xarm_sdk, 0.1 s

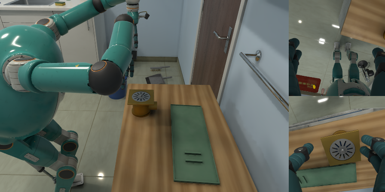R 432 -149 977, -1 1 -100, 39 92 0, 86, tips 0 -52 146, 12 51 146, -12 51 147. L 514 127 1048, 0 0 -100, 0 -100 0, 126, tips 0 75 145, 12 -74 147, -12 -74 147. Base. Camera 330 -944 1439, 18 80 -57, 98 -22 1
right.set_servo_cartesian([431.6, -148.7, 977.0, 179.9, -0.7, 156.8])
right.set_gripper_position(580)
right.move_thumb(0.0, -52.3, 145.9)
right.move_index(11.5, 50.9, 146.5)
right.move_middle(-11.5, 50.8, 146.8)
left.set_servo_cartesian([513.5, 127.4, 1047.9, 180.0, 0.0, 0.0])
left.set_gripper_position(850)
left.move_thumb(0.0, 75.1, 145.4)
left.move_index(11.5, -74.1, 146.5)
left.move_middle(-11.5, -74.1, 146.5)
base.move(0.0, 0.0, 0.0)

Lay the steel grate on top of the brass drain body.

finish()
